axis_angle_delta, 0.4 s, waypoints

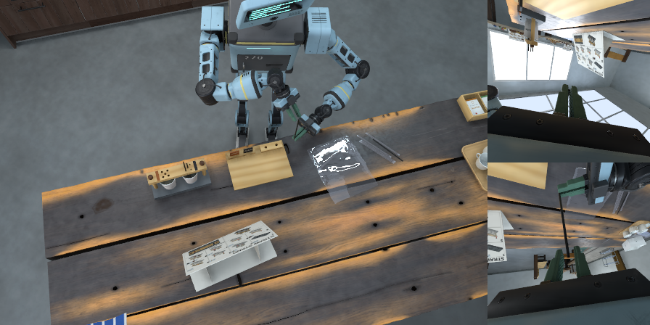R 467 141 1152, 49 50 -72, -71 70 0, 20. L 472 162 956, 71 -70 -1, 70 71 0, 5. Base. Camera 1390 -88 2741, -40 0 -92, -1 100 0

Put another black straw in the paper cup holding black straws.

right position: 1.6 1.2 -1.9; rotation: 0.99 0.01 -0.13 0.1
left position: 0.0 0.0 0.0; gripper: 0.0
